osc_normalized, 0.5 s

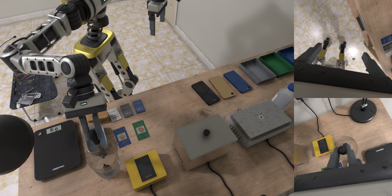R 421 -637 218, 36 -48 -80, -80 -60 0, 20. L 400 -59 246, 0 0 -100, 0 -100 0, 110. Camera 685 -815 732, -26 56 -78, 92 39 -3

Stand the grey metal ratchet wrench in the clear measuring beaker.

[-0.030, 0.051, -0.352, -0.120, -0.086, -0.002, 0.81, 0.000, 0.000, 0.000, 0.000, 0.000, 0.000, -1.00]
